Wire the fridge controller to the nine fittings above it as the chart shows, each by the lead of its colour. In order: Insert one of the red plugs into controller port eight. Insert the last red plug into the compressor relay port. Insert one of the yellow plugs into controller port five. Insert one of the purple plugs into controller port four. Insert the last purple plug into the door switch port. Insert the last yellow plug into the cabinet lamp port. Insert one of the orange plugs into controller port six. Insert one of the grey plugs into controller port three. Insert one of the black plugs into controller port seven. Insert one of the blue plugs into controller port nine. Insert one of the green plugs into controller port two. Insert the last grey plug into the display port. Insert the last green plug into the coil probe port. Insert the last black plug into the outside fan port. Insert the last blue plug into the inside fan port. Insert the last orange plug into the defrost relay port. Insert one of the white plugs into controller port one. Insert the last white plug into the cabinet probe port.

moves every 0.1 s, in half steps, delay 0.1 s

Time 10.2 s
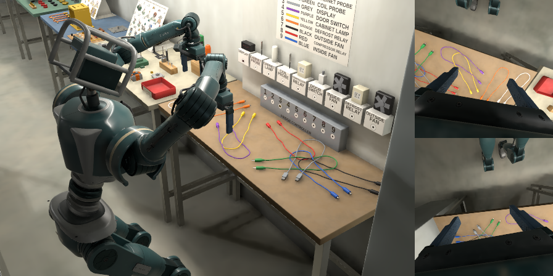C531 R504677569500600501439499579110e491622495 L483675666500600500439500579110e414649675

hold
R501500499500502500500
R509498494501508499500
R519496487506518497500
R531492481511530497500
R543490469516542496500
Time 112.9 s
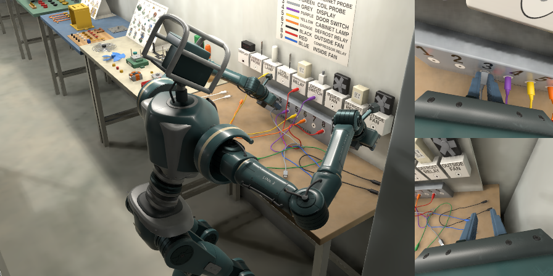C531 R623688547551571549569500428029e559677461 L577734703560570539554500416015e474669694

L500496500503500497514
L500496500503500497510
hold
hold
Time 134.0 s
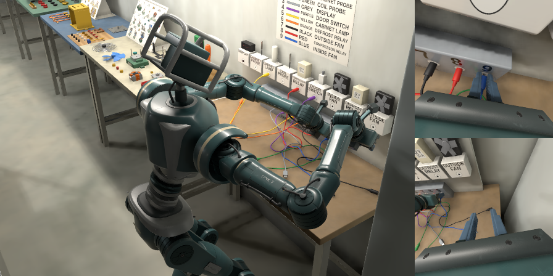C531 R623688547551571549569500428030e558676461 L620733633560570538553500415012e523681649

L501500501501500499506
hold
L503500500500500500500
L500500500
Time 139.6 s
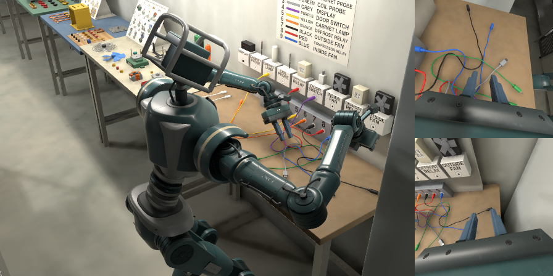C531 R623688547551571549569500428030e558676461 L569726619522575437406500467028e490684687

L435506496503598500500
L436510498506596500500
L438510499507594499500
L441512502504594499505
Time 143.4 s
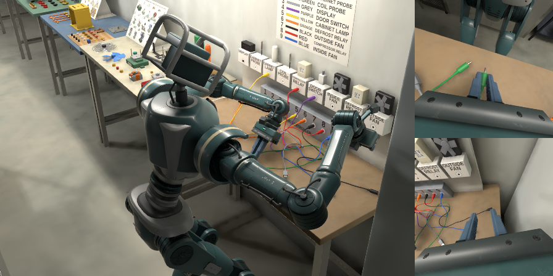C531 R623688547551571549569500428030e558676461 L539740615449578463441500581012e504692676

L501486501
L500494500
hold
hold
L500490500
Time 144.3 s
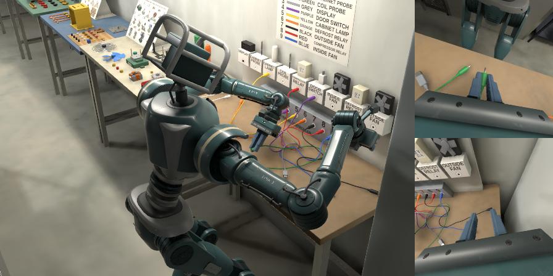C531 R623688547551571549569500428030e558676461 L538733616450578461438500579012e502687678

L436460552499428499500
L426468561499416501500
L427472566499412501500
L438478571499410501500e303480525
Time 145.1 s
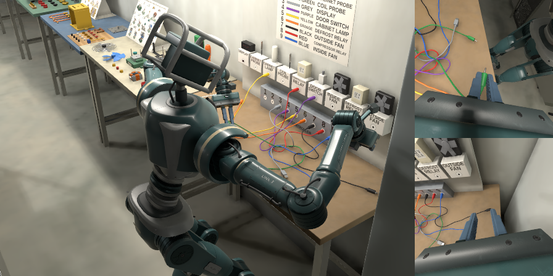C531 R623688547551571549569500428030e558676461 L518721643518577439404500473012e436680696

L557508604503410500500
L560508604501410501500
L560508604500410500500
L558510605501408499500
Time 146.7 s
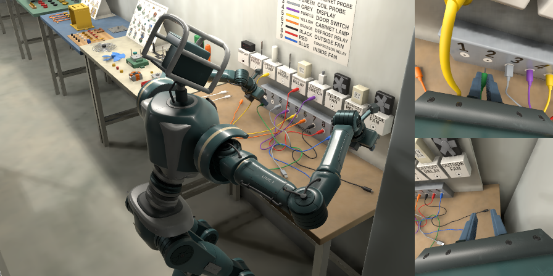C531 R623688547551571549569500428030e558676461 L563733711554578533553499415012e458684697

hold
hold
hold
hold
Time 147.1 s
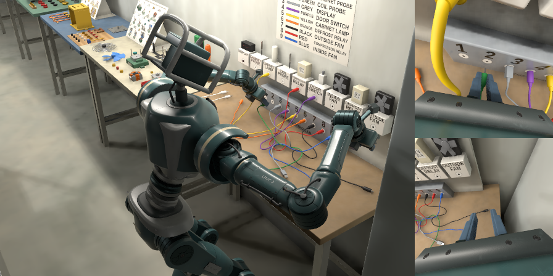C531 R623688547551571549569500428030e558676461 L564734711554577533553500415012e459684697

L510500504
L518498510499498501500
L518498510
L513500507
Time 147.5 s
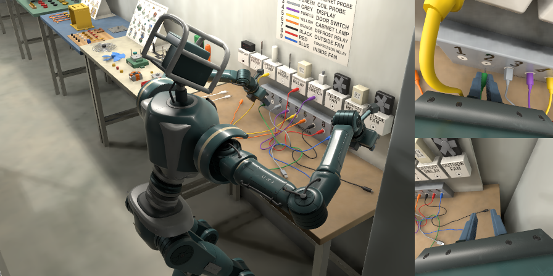C531 R623688547551571549569500428030e558676461 L566734713553578533553500415012e462684697

L508500506
L507500507
L506500506
hold
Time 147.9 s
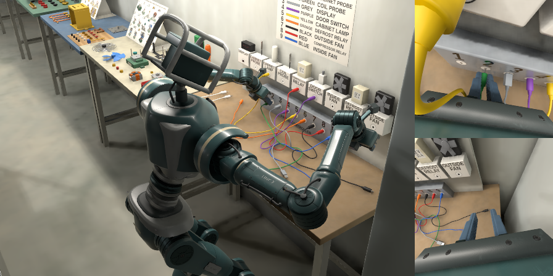C531 R623688547551571549569500428030e558676461 L568734714553578533554500416012e463684697

hold
hold
hold
hold
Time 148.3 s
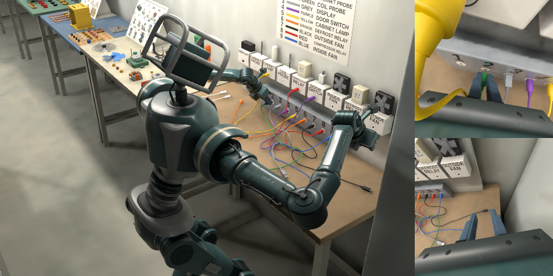C531 R623688547551571549569500428030e558676461 L568734714553578533553500416012e464684697

hold
hold
L507500504
L514500509
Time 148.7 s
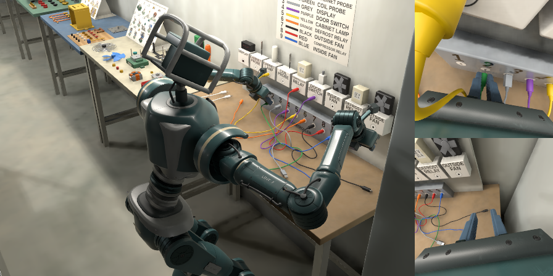C531 R623688547551571549569500428030e558676461 L568734714553578533554500416012e464684697

L518500510
L518500510
L515500510
hold
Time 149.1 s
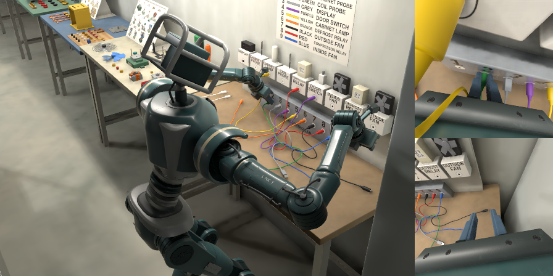C531 R623688547551570549569500428030e558676461 L570734715552579533554500416012e466684696

L510500507
L510500507503500497500
hold
hold
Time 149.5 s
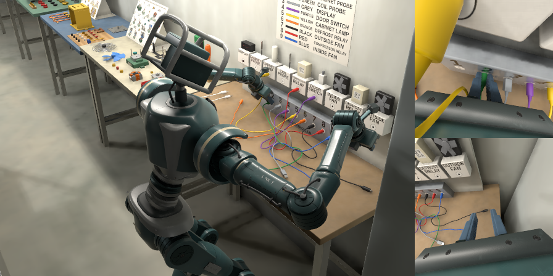C531 R623688547551570549569500428030e558676461 L570734715552579533553500415012e466684696

L506500503
L500500500
L499500499
hold
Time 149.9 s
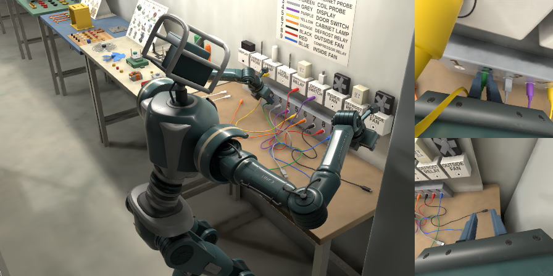C531 R623688547551571549569500428030e558676461 L570734715553578534554500416012e466685696

hold
L499500499499500501515
L499500499499500501513
hold
hold
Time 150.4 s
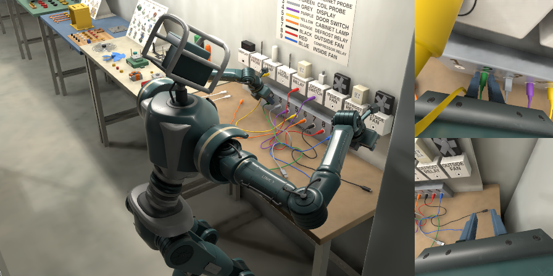C531 R623688547551571549569500428030e558676461 L570734715553578533554500416025e466684696

L496496499e496490501
L492490494
L479478487
L461464474
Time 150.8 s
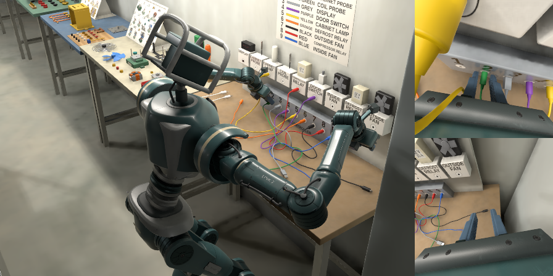C531 R623688547551571549569500428030e558676461 L569733714553578533554500416025e465683697

L440456461500504500500
L420456447500508500500
L409462435500518500500
L400468424500534497500
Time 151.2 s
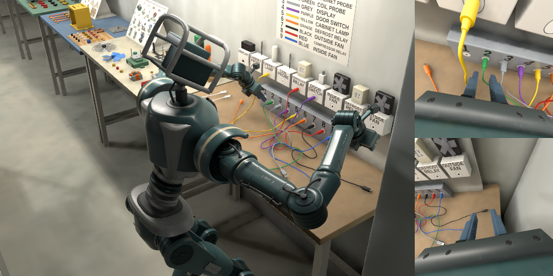C531 R623688547551571549569500428030e558676461 L554723705555578532550500413025e446680698

L408474417500548497500
L428480409500556497500
L462488398500562497500
L501494387500562497500
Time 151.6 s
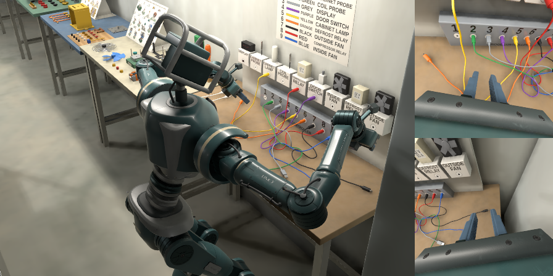C531 R623688547551571549569500428030e558676461 L538718689563576514522500402025e429679695

Re501500501 L531498380499562499500e541496513
L550500373499562499500e572496519
L554500375499562496500e589500519
L554500375499562496500
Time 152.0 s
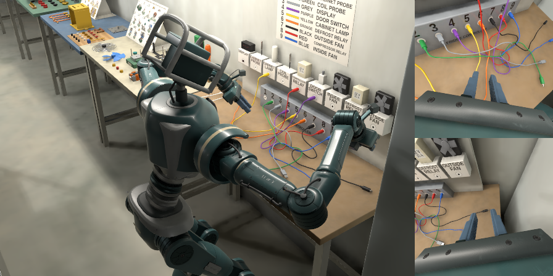C531 R623688547551571549569500428030e558676461 L542717664564575485477500403025e435678696

L555500376497560497500
L554500375497560497500
L551504375497562497500
L544510379497560497500e622516476
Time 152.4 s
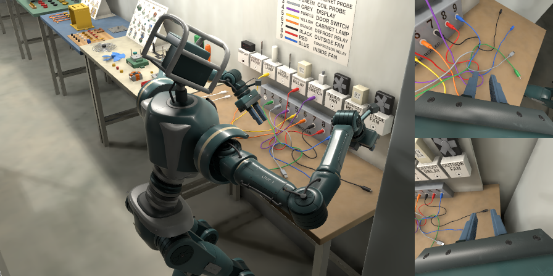C531 R623688547551571549569500428030e558676461 L554718634550573454432500427025e465681697

L537526380497560497500e618524466
L527542384497560497500
L520556403497552497500
L518566429497540497500
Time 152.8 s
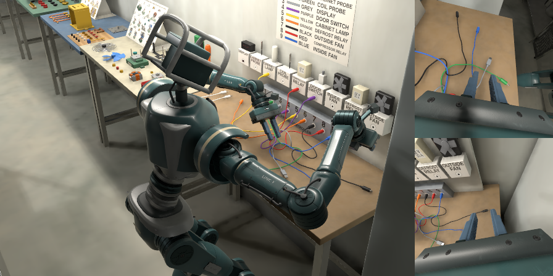C531 R623688547551571549569500428030e558676461 L561724608525572435407500464025e488688688

L516568459499526499500
L514562486500512500500
L511546500
L506528503500500500500
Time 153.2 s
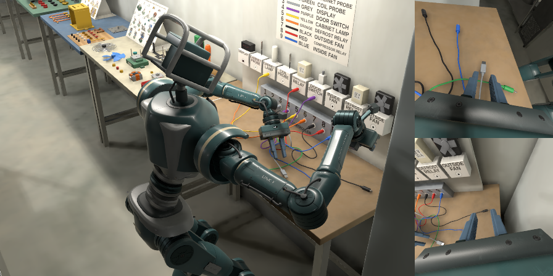C531 R623688547551571549569500428030e558676461 L564736601515571431402500479025e494695683

L503514503
hold
hold
hold
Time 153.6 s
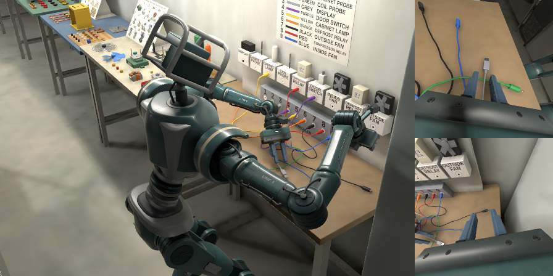C531 R623688547551571549569500428030e558676461 L565740601515571431402500479025e494697682

L500504489500496500500
L502508476500492500503
L503516460500490500500
L506522455500490500496
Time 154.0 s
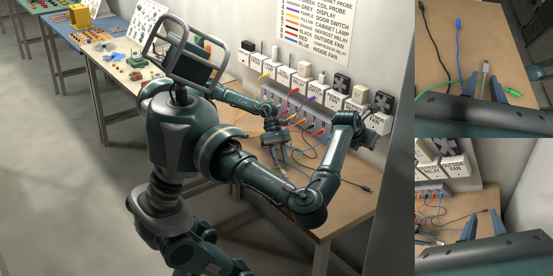C531 R623688547551571549569500428030e558676461 L565742598517571431403500476028e495698681

L505526462500492500500
L505524476
L503518489
L501510496
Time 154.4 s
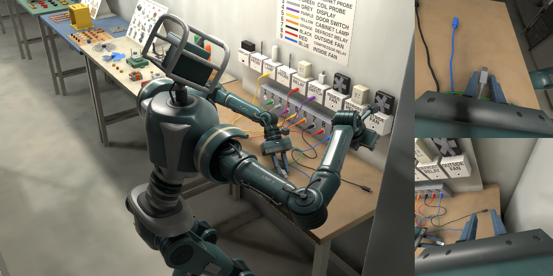C531 R623688547551571549569500428030e558676461 L566747591520571432404500471024e498700678

L500508497
hold
L500508497500500500476
hold
hold
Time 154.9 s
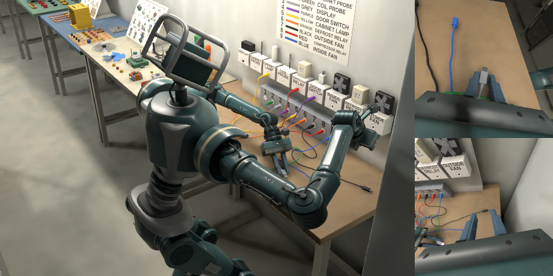C531 R623688547551571549569500428030e558676461 L566747591520570432404500471018e498700678

hold
L504504499
L504494499
L501478499
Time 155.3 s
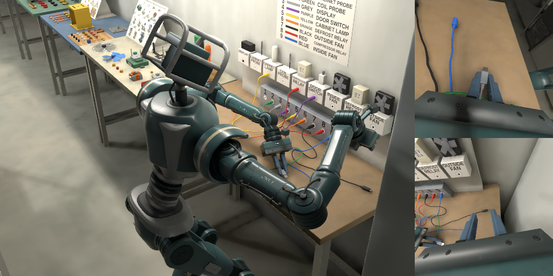C531 R623688547551571549569500428030e558676461 L566747591520571432404500471015e498700678

L500458500
L500454500e506468506
L500464500
L500480500
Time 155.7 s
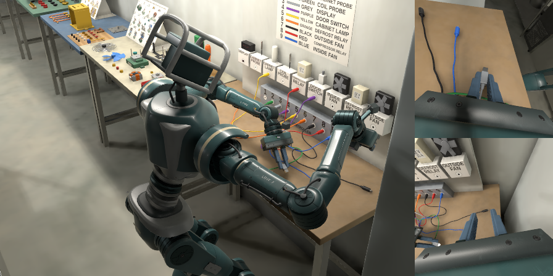C531 R623688547551571549569500428030e558676461 L566738590520571432404500471015e499695679

hold
hold
hold
L500486508500494500500
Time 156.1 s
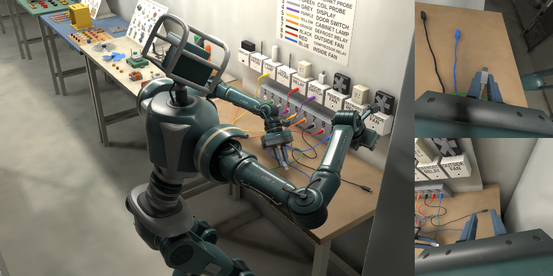C531 R623688547551571549569500428030e558676461 L566737590520571432404500471015e499694679

L496470521500486500500
L488456548500474500500
L482452573500460500500
L475456600500448500500
